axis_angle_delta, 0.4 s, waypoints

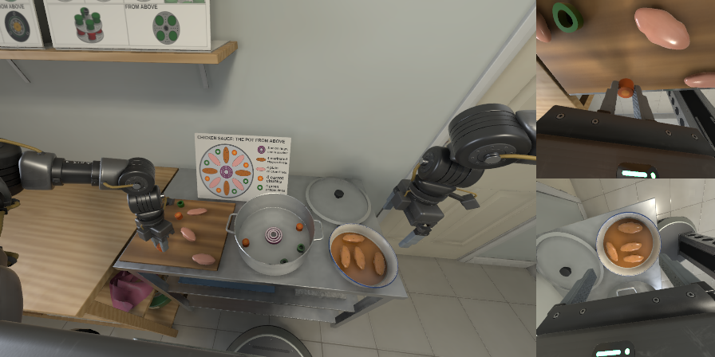R 439 -319 226, 0 0 -100, -100 2 0, 110. L 377 410 61, -22 8 -97, -33 -94 0, 25. Base. Camera 132 10 664, 71 7 -70, 10 -99 0

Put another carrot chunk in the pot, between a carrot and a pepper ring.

right position: 0.0 -0.1 0.0; rotation: 0.96 -0.29 0.00 0.1
left position: 0.4 -12.5 7.2; rotation: 0.22 0.50 -0.84 0.7; gripper: 1.8
base: 0.0 0.0 0.0
